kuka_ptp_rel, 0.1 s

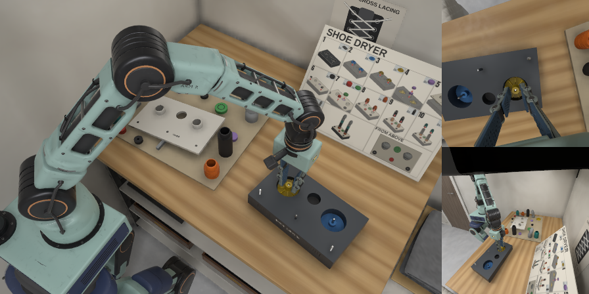R joints 43 38 -3 91 2 51 -40, 411 -387 871, 0 0 -100, 12 99 0, 26. Torso joints 305. Base. Camera -115 -528 1746, 49 33 -81, 52 -86 -4

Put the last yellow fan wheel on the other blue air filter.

PTP_REL {A1 -0.07, A2 -0.65, A3 -0.03, A4 -0.07, A5 -0.04, A6 0.72, A7 0.07}
